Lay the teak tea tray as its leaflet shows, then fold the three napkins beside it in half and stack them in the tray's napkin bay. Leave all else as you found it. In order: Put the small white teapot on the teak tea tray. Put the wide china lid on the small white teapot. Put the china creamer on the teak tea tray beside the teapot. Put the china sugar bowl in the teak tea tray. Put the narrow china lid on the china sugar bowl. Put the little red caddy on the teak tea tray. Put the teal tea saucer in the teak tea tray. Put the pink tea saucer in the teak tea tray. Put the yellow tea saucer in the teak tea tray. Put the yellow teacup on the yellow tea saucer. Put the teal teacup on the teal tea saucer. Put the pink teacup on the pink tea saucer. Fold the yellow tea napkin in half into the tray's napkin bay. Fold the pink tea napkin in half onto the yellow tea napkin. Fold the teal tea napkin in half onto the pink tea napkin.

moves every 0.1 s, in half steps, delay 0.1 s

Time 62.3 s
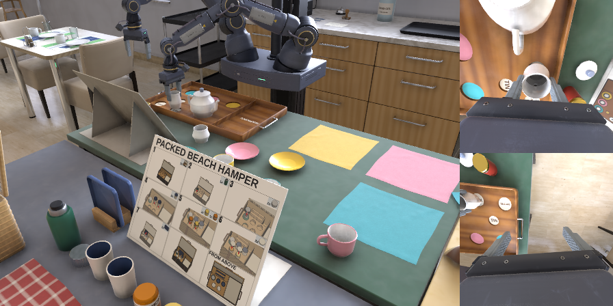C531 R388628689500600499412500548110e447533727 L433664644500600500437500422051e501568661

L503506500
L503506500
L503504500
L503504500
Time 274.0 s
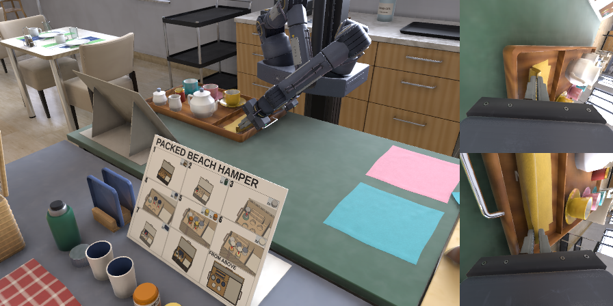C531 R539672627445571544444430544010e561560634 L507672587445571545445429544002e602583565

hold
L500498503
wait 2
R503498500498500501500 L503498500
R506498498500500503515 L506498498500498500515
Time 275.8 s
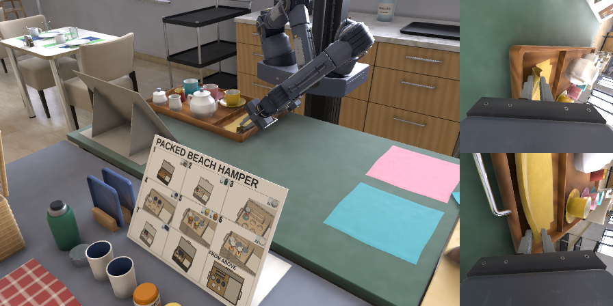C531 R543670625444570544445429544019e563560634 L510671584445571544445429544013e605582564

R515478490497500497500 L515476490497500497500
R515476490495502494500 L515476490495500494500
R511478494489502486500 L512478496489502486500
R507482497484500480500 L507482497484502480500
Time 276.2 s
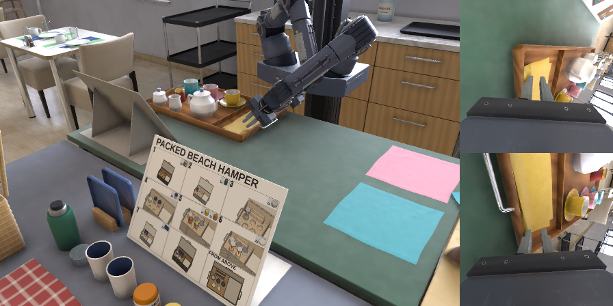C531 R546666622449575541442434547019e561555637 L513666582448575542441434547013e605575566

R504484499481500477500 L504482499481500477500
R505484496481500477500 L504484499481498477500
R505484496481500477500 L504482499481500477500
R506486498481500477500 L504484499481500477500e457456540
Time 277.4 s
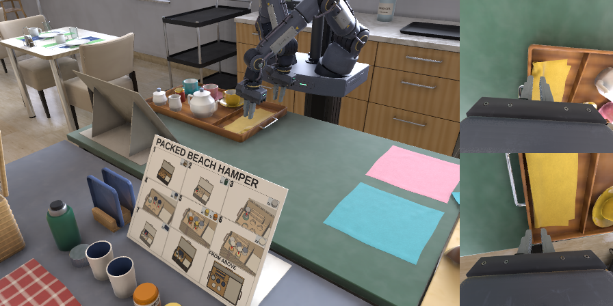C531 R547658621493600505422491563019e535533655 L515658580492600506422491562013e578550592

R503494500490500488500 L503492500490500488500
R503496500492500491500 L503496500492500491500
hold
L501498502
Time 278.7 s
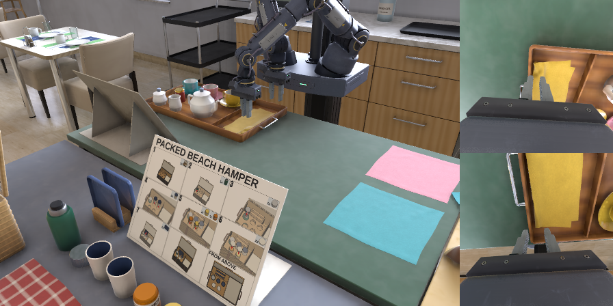C531 R544659623502600498422502563046e527532659 L512659582501600499422502563024e571552598

R470518530496500495513 L470518527495500494533
R468518531495500494500 L469518525495500494500
R467520532495500494514 L467520526495500494520
R466520531495500494500 L469520525495500494500
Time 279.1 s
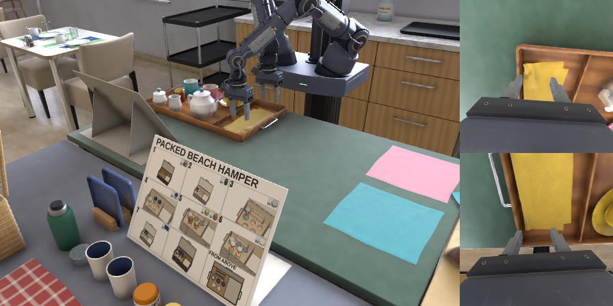C531 R537664630507600495422508563072e521533660 L504664588507600495422508563073e563557603

R467520529496500495508 L470522524495500494509
R472524525496500495500 L475524520
R482530519 L483530514497500497500
R490534513499500498500 L491532508
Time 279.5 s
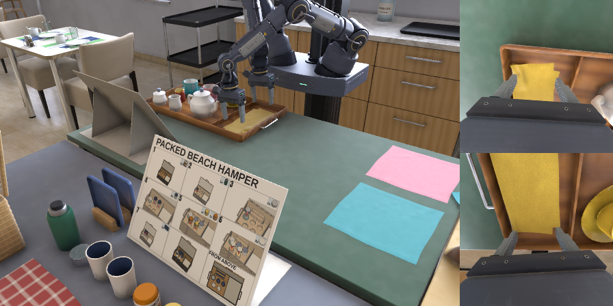C531 R532670634510599493423512562080e515536660 L499670591510599493423513562080e556564607

R497532505 L498530504
R500524500 L501522502
R502518499 L501518502
R501510502 L503508500
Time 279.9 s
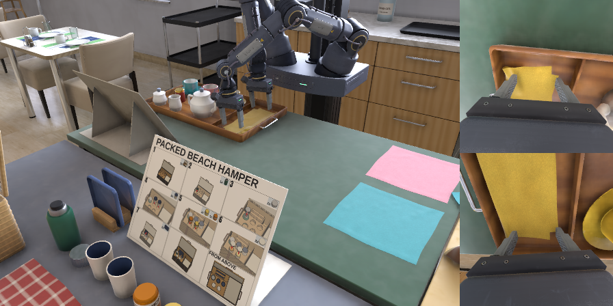C531 R531675634510599492423512562080e516540655 L499675591510599492423513562080e554568608

hold
hold
L501498502
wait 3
R503498500
R504498499 L503498500
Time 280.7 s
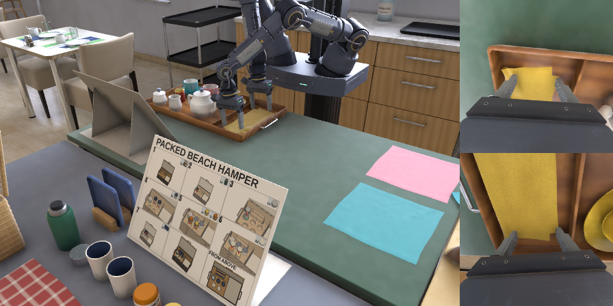C531 R531675635510599492423512562080e516540654 L499675591510599492423513562080e554568607

hold
hold
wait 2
R503500500 L503500500
R503502500 L504502499
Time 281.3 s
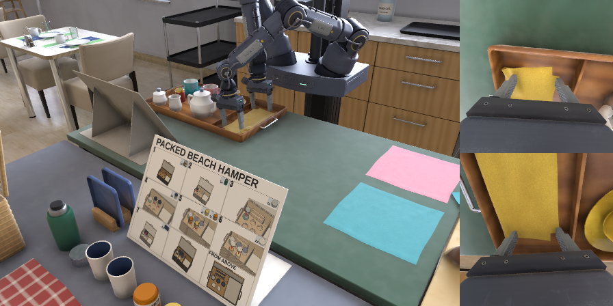C531 R531675634510599492423512562080e516540654 L499675591510599492423512562080e554568607

R503504500 L504504499
hold
R501502502 L501502502
R501502502 L501502502
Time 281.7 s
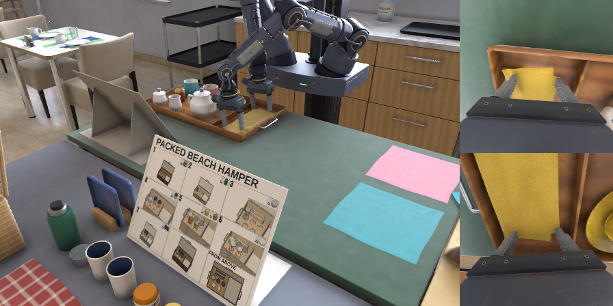C531 R532676634510599492423512562080e517541653 L500676591510599492423513562080e554568607

R503504500 L503504500
L503504500
R502502499 L503504500
R501502502 L503504500
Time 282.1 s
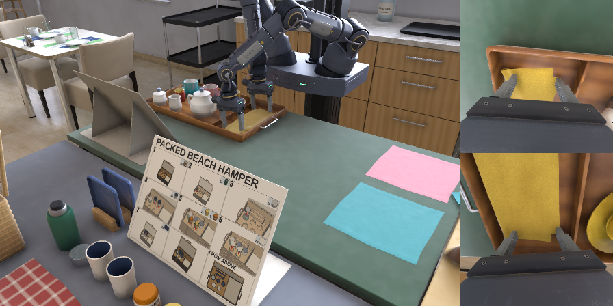C531 R532676634510599492423512562080e517541652 L500676591510599492423512562080e554569607

R503504503 L500504500
L498504501
R504502505 L498504501
R505502506 L498502501
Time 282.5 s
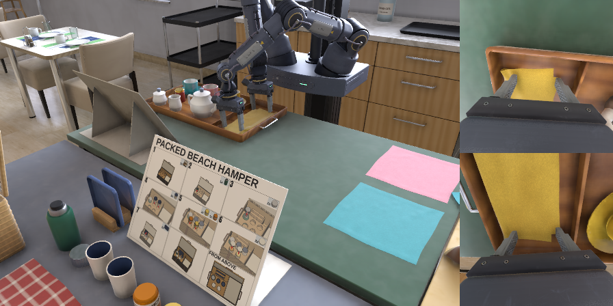C531 R532676634509599493423512562080e518541652 L499676591509599493423512563080e554569607

R505502506 L496502501
R505502506 L496502501
R505502506 L496502501
R505502506
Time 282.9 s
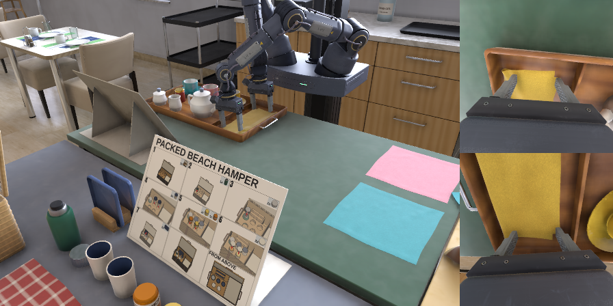C531 R532676635509599493423512562080e519541652 L498676591509599493423512563080e554570607

R505504506 L497504503
R505502506 L496502501
R505502506 L496502501
R504502505
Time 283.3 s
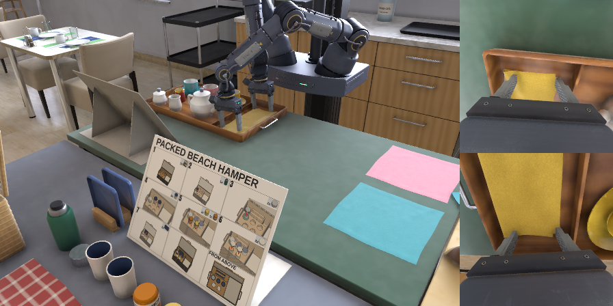C531 R533676636509599493423512562080e519541651 L497676591509599493423512563080e553571607

L500502503
hold
hold
hold
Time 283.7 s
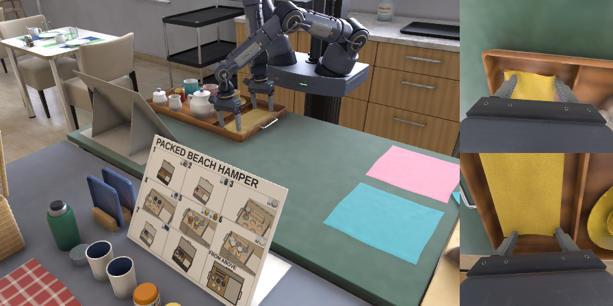C531 R533676636509599493423512562080e519541651 L497676591510599493423512563080e553571608

hold
R503494503 L501494502
R501484504 L500484503499500498503
R503472503 L501470502498500501503
R507464499500500500490 L506462498500498503490
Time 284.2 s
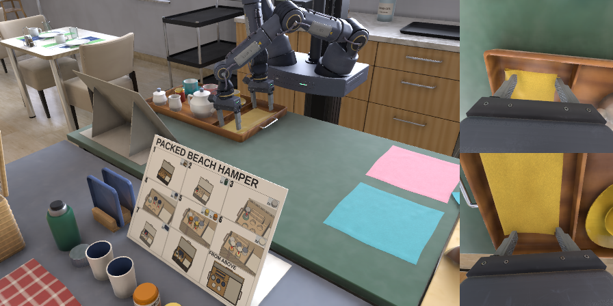C531 R533673636510599493423512562080e518539655 L496674591510599492423512563080e554569608

R521464485503500503500 L521462485504498505500
R535468474506500508482 L535468474506500508478
R546476465508500509500 L549476468508500509500
R551484464508500509486 L554482469506500508481
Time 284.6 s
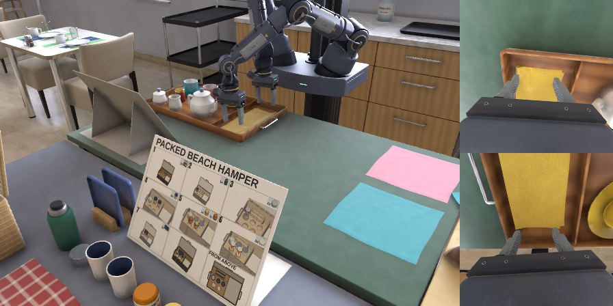C531 R539667632505600496422507563062e525534657 L503667587505600496422506562061e561561603

R555494463505500506500 L560492472505500506500
R556500465503500503490 L564500477503502503491
R556506465501502502500 L566506480501502502500
R556506465501502502492 L563506480501502502491
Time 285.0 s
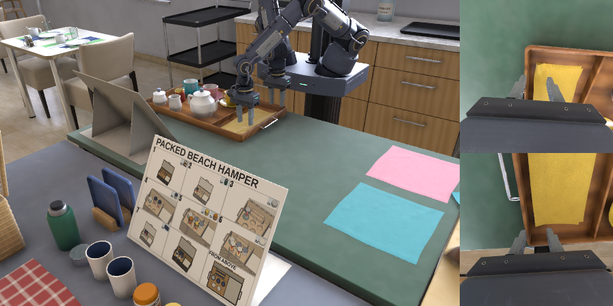C531 R550667624502600499423502563042e535536652 L515667581502600498423502563043e570554597

R556508465 L562508478503500503500
R555508466501500502500 L561508477
R547510469 L551510477
R540512473e519522479 L541510477500502500500
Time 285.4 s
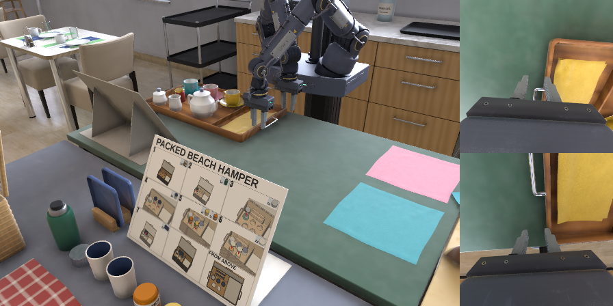C531 R562669616501600500423501564034e544540647 L528669576500600499423500563034e577551592

R526510479 L529508482
R518508488 L520506486
R511502494 L511502494
hold
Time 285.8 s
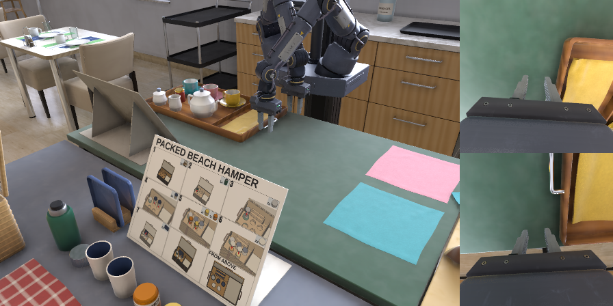C531 R565671613501600500423501564034e546543645 L532670573500600500423500564034e580552590

L501500502
hold
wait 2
R500500503 L500498503
R498500504
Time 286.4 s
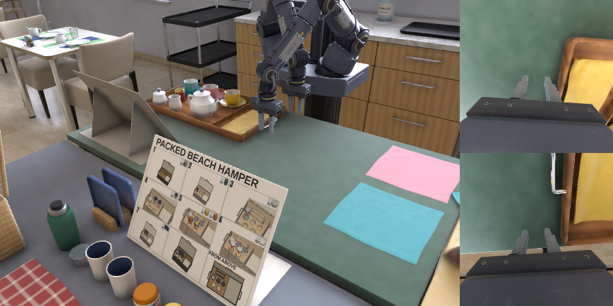C531 R565671613501600500423501564034e546543645 L532671573500600500423500564034e580552590

hold
hold
hold
B500502500
B500507500
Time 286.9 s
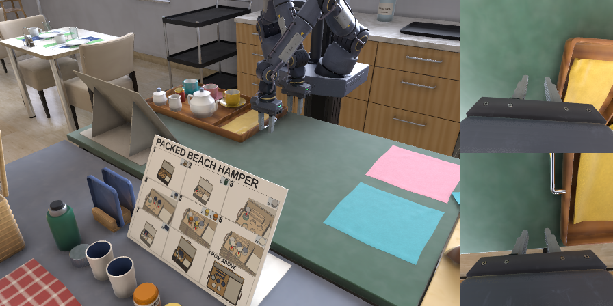C531 R565671613501600500423501564034e546543644 L532671573500600500423500564034e580552590

B500515500
B500524500
B499533500
L503500500 B499540500
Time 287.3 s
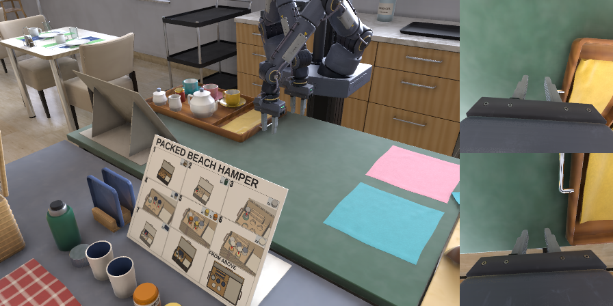C531 R570671609501600500423501564034e553542639 L537671568500600499423501564034e587552584

B499548500
B500554500
B500559500
B499565500
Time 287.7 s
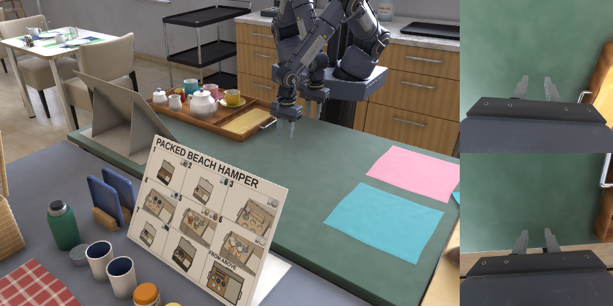C531 R586671596501600500423501563034e570543625 L553671556500600499423501564034e604552571

B499568501
B499572501
B499573500
L498498501 B499576500
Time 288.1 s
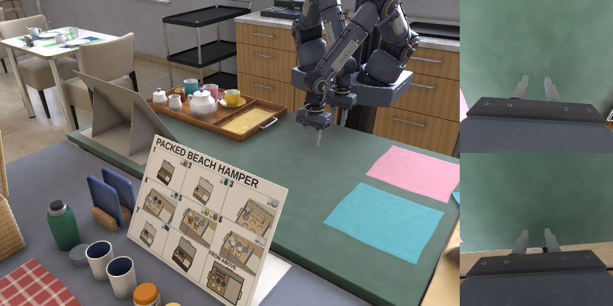C531 R609671579501600500423501563034e593543608 L576671538500600499423500564034e627552553

B499575500
B499575501
B499572500
B499569500
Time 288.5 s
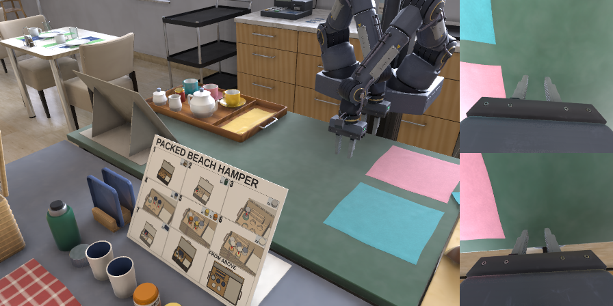C531 R634671559501600500423501563034e617543589 L601671519500600500423500564034e651552534

B500565500
B500559501
B499556500
B499549500
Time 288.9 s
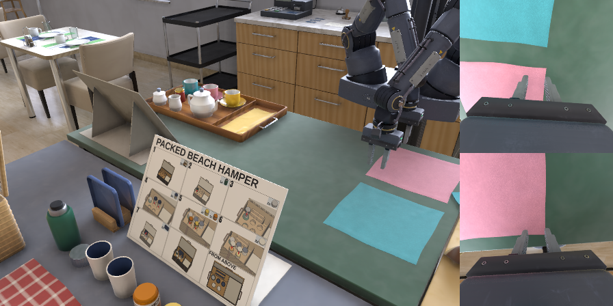C531 R656671542501600500423501563034e637543573 L623671501500600500423500564034e671552519

B499542500
B500534501
B500526500
B500519500
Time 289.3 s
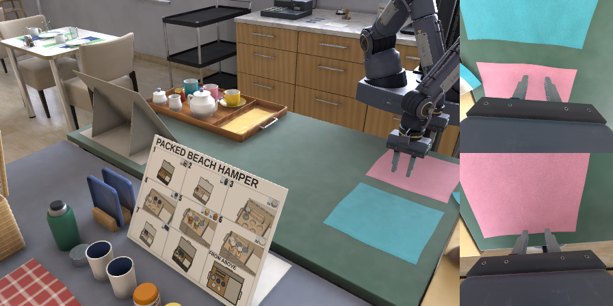C531 R668671533501600500423501563034e649542564 L634671493500600500423500564034e683552509

B500510500
R500498503
hold
hold
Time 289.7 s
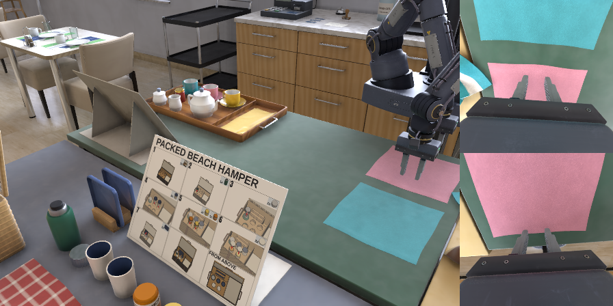C531 R670671531501600500423501563034e651542562 L637671490500600500423500564034e685552508

hold
hold
hold
hold
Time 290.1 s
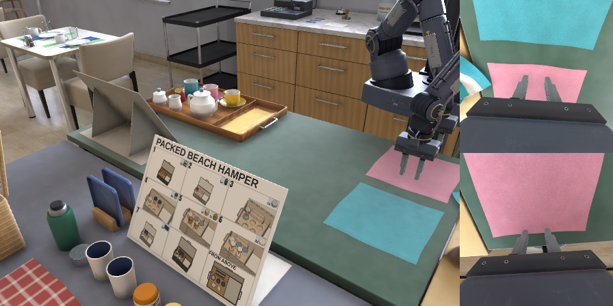C531 R670671531501600500423501563034e651542562 L637671490500600500423500564034e685552508

R500504503 L500504503
R500510503 L500510503
R500518503 L500518503
R498524501 L500524503
R500528503 L501526504
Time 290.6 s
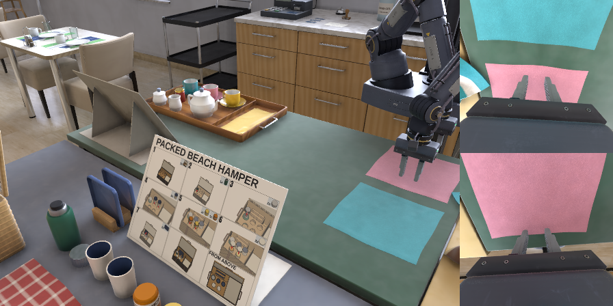C531 R670674531501600500423501563034e652545560 L637674491500600500423500564034e683554507

R500526503500502503500 L499526506
R500520503 L498520504
R500514503 L500514503
hold
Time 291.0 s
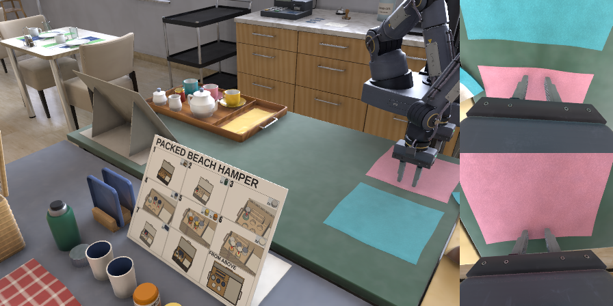C531 R670678531500600500423500564034e654548558 L637679491500600500423500564034e681557507

R500502503
L500498503
hold
L500500503
R500502500 L500502503503500500500
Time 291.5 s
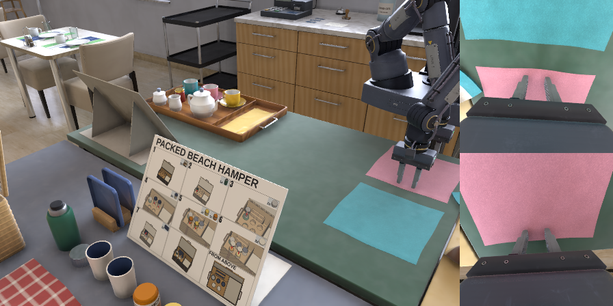C531 R670679531500600500423500564034e654548558 L637679491500600500423500564034e681557507

R500504500500498500500 L501504502
R500506500 L501504502
R501504502 L500506503
R501506502 L500508503
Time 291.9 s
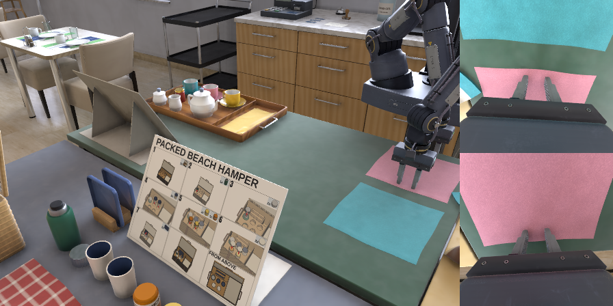C531 R670680531500600500423500563034e654549557 L637680491500600501423500564034e681558506

L500508503500502500500
hold
L500506503
R501504502
L500504503
hold
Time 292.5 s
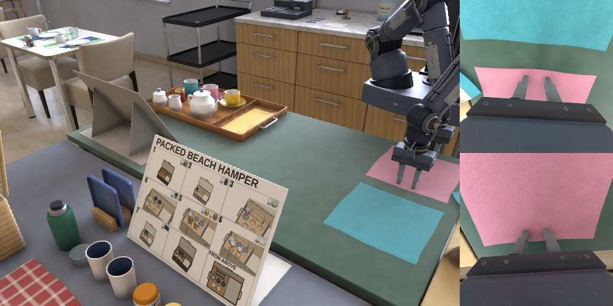C531 R670680531500600500423500563034e654549557 L637680491500600500423500564034e681558506

R501504502500500500495 L500504503501500502495
hold
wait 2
R500504503500500500496 L498504504500502500496
hold
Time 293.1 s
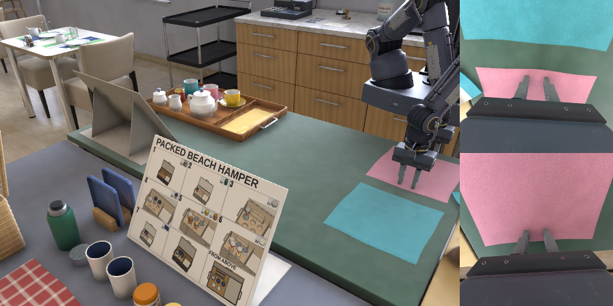C531 R670680531500600500423500563027e654549557 L637680491500600500423500564027e681558506

R500504503500500500495 L498504504501500502496
hold
R500504503500500500496 L500504503500500500496
hold
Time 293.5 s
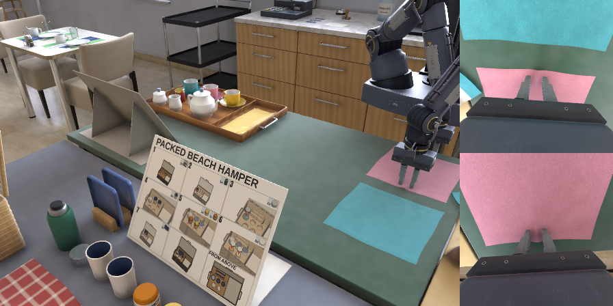C531 R670680531500600500422500563020e654549557 L637680491500600500423500564020e681558506

R500506503500502500496 L498504504500500500495
hold
R500504503500500500494 L500506503501500502496
hold
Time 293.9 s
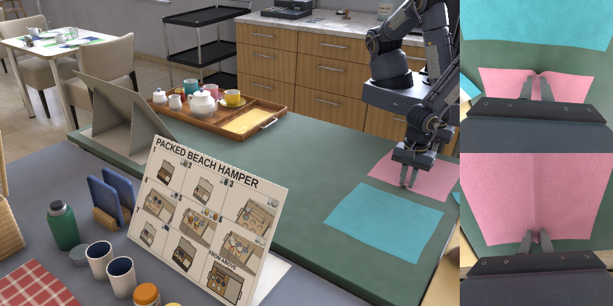C531 R670680531500600500423500563012e654549557 L637680491500600500423500564013e681558506

R500504503500500500497 L500504503500500500496
hold
R500506503500500500497 L499504506500500500497
hold
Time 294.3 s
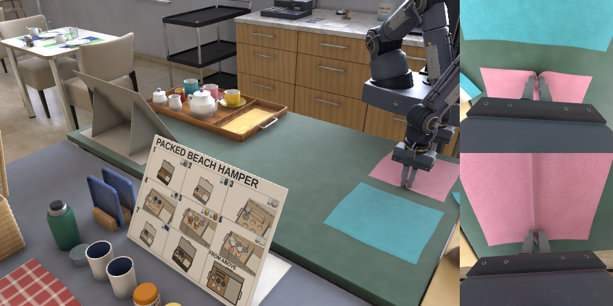C531 R670680531500600500423500563003e654549557 L637680491500600500423500564005e681558506

R500504503 L500506503501500502497
hold
R500504503500500500495 L500504503
hold
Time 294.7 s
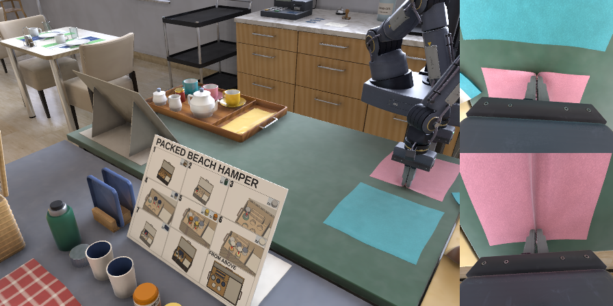C531 R670680531500600500423500563002e654549557 L637680491499600500423499564002e681558506

R500506503
hold
R500504503
L500506503
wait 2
R500500503 L500502503
R500494503 L500496503
R500486503 L500488503
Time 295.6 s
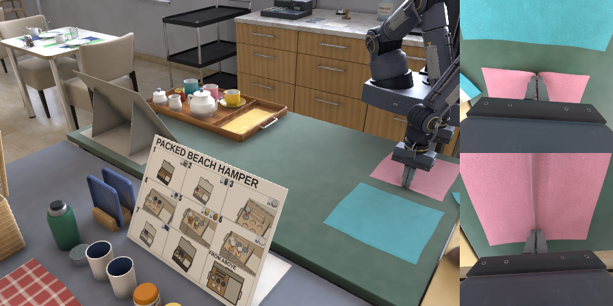C531 R670680531500600500422500563002e653549557 L637680491500600501423499564002e681558506

R501476504 L501478502
R503470503 L501470502
R501466502 L500468503
R500464503 L500468503499502498500
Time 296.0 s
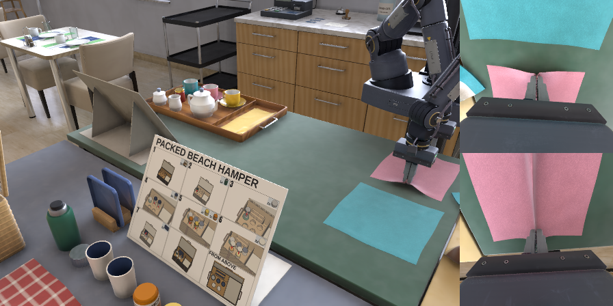C531 R670673531500600500422500563002e652545560 L637674491499600501423499564002e684554507

R500464503500502500500 L500466500
R501464504 L500466500
R501464502 L501466502
R501464502 L500468503
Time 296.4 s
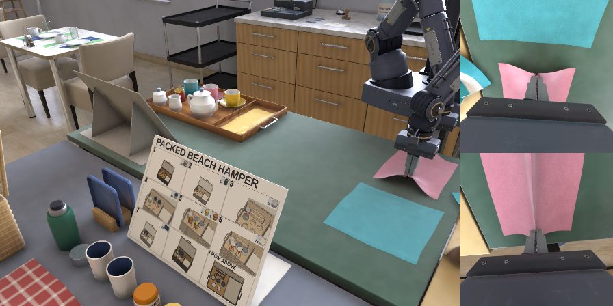C531 R670666531500600500423500564002e650540565 L637668491500600500423500564002e686550508

R501462502 L498466501
R500464503 L500466503
R500464503 L501466502
R501464504 L500466503
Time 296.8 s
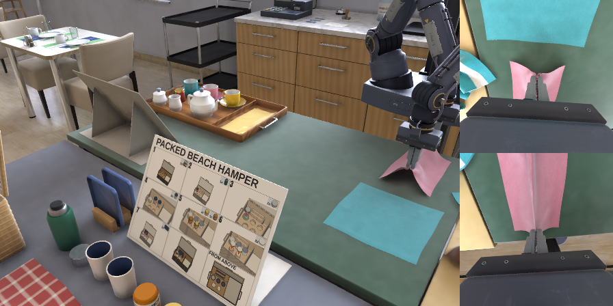C531 R670658531500600500423500564002e648535569 L637660491500600500423500564002e689546510

R501464502 L498466501
R501464502 L498466501
R501464502 L501468502
R501462502498500501500 L501468502
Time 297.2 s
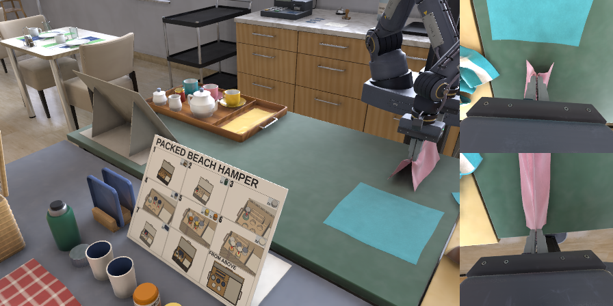C531 R670651531500600500423500564002e647532574 L637653491500600500423500564002e691543512

R501464502 L501466502
R500468503 L500464500
R500474503 L498466501
R500478503 L498470501
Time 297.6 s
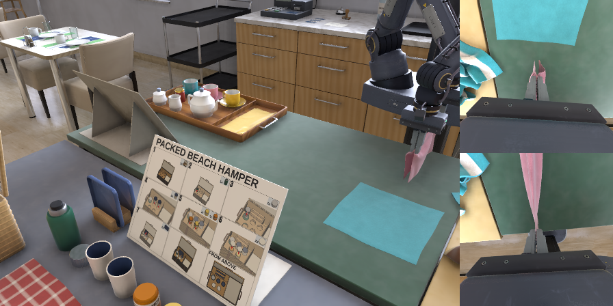C531 R670644531500600499423500564002e646528578 L637646491500600500423500564002e694540513

R503486503 L500476503
R501492502 L501482502
L501486502
hold
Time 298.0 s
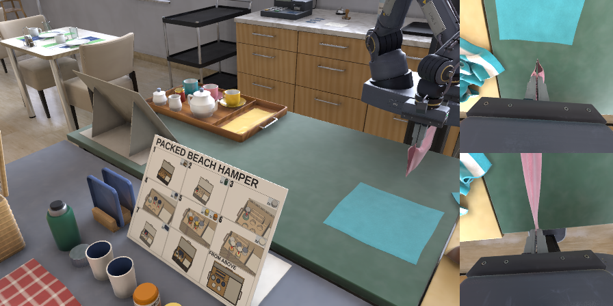C531 R670643531500600499423500564002e646528580 L637643491500600500423500564002e696538514

hold
hold
hold
hold
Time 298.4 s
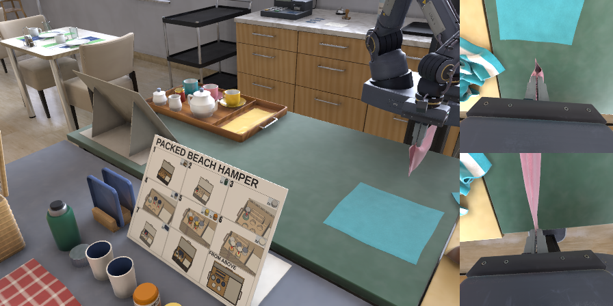C531 R670643531500600499423500564002e645528579 L637643491500600500423500564002e696538514

hold
hold
B500497500
B500490500
